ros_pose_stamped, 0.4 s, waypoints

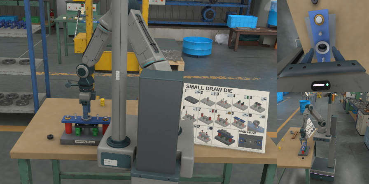R 264 380 140, 0 0 -100, 99 12 0, 63. Base. Camera -1068 -55 809, 92 13 -37, 15 -99 3
pose: {position: {x: 0.2638, y: 0.3803, z: 0.1404}, orientation: {x: 0.662, y: 0.750, z: -0.001, w: 0.002}}
gripper: {position: 0.0632}
base: {forward: 0.0000, left: 0.0000, turn_left: 0.000}

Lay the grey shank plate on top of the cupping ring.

pose: {position: {x: 0.3000, y: 0.3412, z: 0.1767}, orientation: {x: 0.698, y: 0.716, z: 0.010, w: -0.009}}
gripper: {position: 0.0432}
base: {forward: 0.0001, left: 0.0001, turn_left: 0.000}
